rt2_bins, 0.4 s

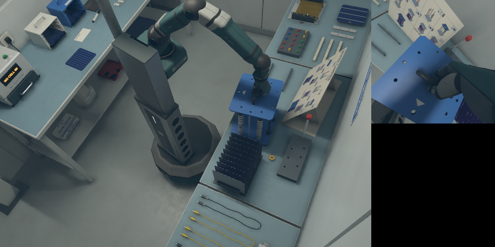R 159 -502 301, -13 59 -80, 18 -78 -60, 0, tips 17 50 121, 24 56 125, 5 47 122. Base. Camera -630 -1005 1564, 30 44 -85, 65 -75 -16

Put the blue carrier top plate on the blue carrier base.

0 128 128 120 128 128 128 255 128 128 128 128 128 128 128 128 128 128 128 128
